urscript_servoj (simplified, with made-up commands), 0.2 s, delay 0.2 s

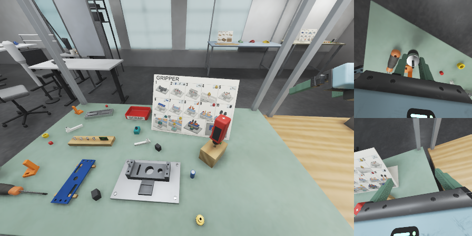R joints 134 79 -81 118 -107 81 -133, 518 -423 315, 71 -10 -70, -15 -99 0, 110. L joints 94 85 -68 71 88 -90 85, 405 688 85, 0 0 -100, 99 17 0, 31. Torso joints 420. Base. Head 0 40. Camera 192 0 487, 76 0 -64, 0 -100 0
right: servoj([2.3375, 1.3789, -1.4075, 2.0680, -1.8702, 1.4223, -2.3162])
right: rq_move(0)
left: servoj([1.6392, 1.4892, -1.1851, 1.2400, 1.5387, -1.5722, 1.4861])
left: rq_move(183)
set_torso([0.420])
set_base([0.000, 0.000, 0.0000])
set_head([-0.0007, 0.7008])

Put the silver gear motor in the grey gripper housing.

right: servoj([2.3372, 1.3808, -1.4075, 2.0684, -1.8695, 1.4211, -2.3174])
left: servoj([1.6593, 1.4946, -1.1635, 1.2512, 1.5283, -1.6142, 1.4915])
left: rq_move(254)
set_head([0.0012, 0.7017])
